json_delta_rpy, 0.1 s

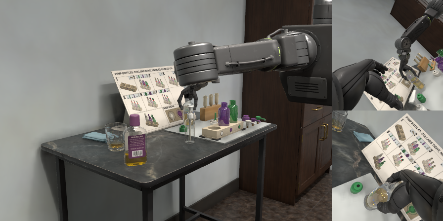R 608 -32 101, -1 0 -100, 94 34 -1, 44, tips 13 10 104, 20 67 105, 5 68 105, -8 34 49, -18 34 44. L 476 136 220, 47 -43 -77, -57 51 -64, 80, tips 13 7 104, 18 -86 105, 3 -85 106, -11 -86 103, -24 -86 87. Base. Camera -310 1153 397, 65 -73 -20, -75 -66 -1

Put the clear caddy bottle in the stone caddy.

{"right": {"position": {"x": -22.1, "y": 8.1, "z": 7.5}, "rotation": {"roll": 0.0, "pitch": 1.2, "yaw": 0.0}, "grip": 0.37, "thumb": {"thumb_x": 0.0, "thumb_y": -1.5, "thumb_z": 0.0}, "index": {"index_x": -0.1, "index_y": 1.8, "index_z": 0.6}}}
